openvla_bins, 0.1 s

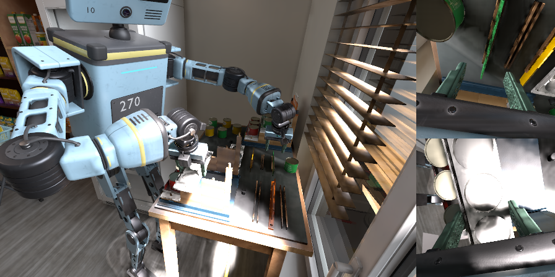R -52 107 684, 7 70 71, 96 14 -23, 70. L 312 48 948, 7 71 70, -96 -14 24, 61. Base. Camera 551, 2 -89 -46

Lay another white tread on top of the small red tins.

131 127 133 128 128 128 139 128 128 128 128 128 128 142 128 128 128
